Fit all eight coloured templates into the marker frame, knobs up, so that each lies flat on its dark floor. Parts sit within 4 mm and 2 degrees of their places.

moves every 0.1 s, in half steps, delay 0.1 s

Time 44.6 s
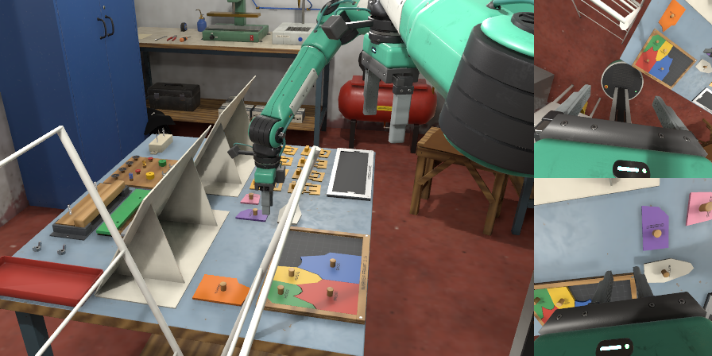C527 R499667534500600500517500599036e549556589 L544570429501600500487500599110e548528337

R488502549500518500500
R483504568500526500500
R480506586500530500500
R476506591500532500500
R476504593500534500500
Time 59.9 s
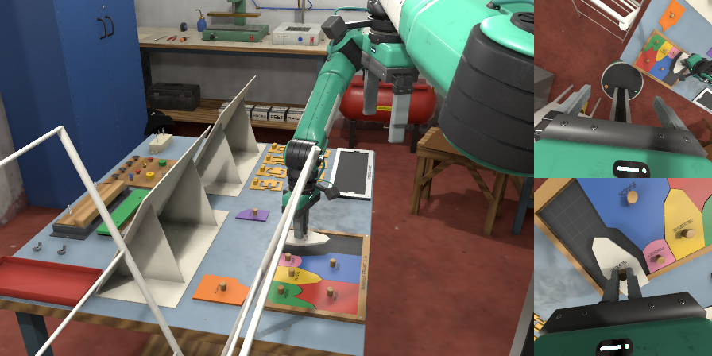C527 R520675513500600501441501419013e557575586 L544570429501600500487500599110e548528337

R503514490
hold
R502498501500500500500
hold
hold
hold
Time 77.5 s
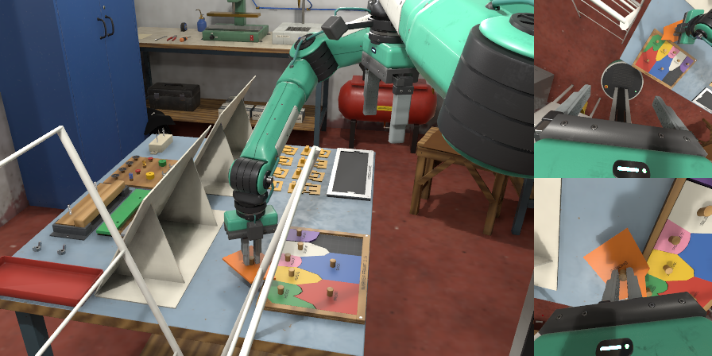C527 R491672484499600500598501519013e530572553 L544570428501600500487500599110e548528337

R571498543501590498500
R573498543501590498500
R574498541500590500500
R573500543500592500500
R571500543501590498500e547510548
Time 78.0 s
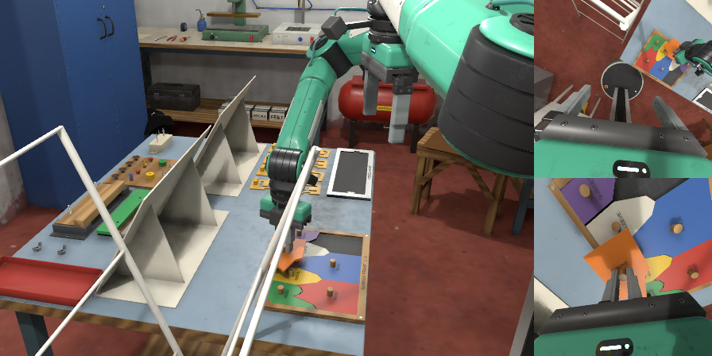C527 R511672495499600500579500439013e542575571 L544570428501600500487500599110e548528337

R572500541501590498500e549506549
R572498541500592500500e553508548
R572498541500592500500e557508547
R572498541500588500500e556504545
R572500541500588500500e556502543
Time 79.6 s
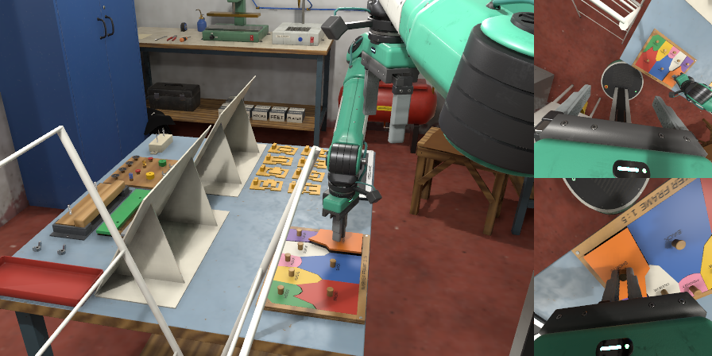C527 R544679516500600500444500417013e571580594 L544570429501600500487500599110e548528337

R503506497
R501506498
R502506501
R502504501
R501502502
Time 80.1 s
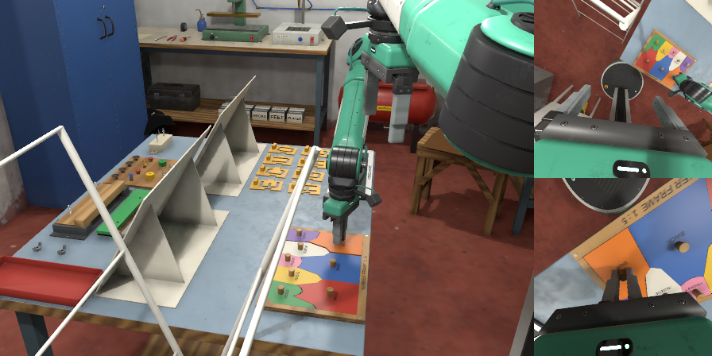C527 R545681516500600500444500417013e571581593 L544570429501600500487500599110e548528337

hold
R502500501
hold
hold
R502500499500500500523
hold
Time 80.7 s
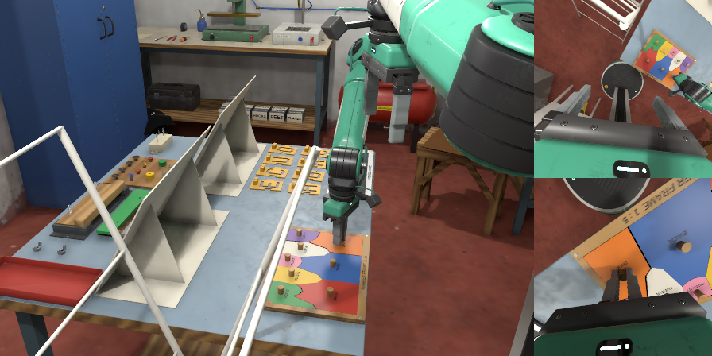C527 R545681516500600500444500417013e571581593 L544570429501600500487500599110e548528337

hold
hold
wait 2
R502486499
R502470499
R502450494
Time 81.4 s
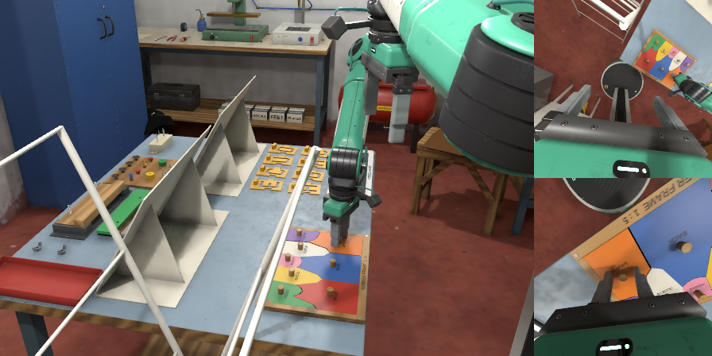C527 R545681516500600500444500417036e572581593 L544570429501600500487500599110e548528337

R499434487
R497424474
R496422462e475488493
R495428457e467492484
R495438459
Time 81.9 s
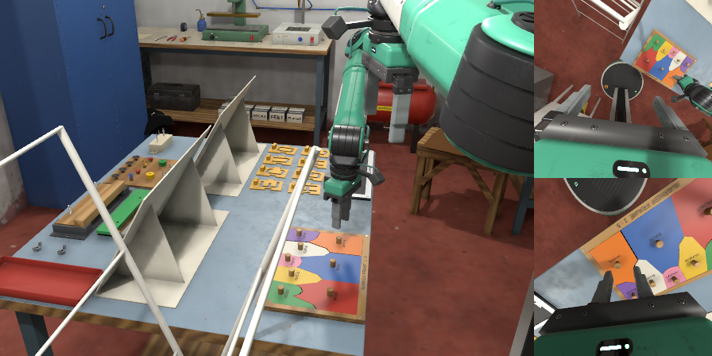C527 R544663511500600500444500417036e569576595 L544570429501600500487500599110e548528337

R497452468
R500468479
R501484490
hold
hold
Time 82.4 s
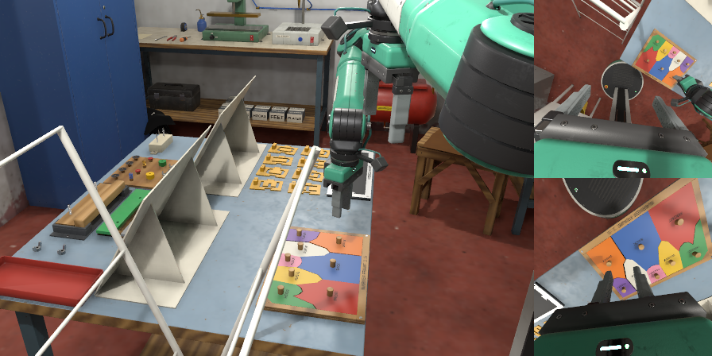C527 R543652504500600500444500417036e564576592 L544570428501600500487500599110e548528337

hold
hold
hold
hold
hold
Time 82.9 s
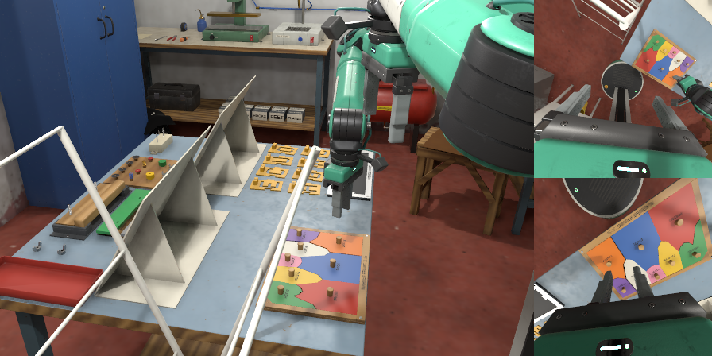C527 R543652504500600500444500417036e564576592 L544570429501600500487500599110e548528337

hold
hold
hold
hold
hold
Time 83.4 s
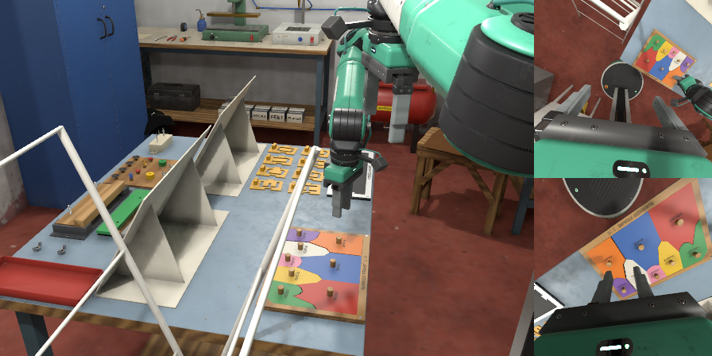C527 R543652504500600500444500417036e564576592 L544570429501600500487500599110e548528337

done
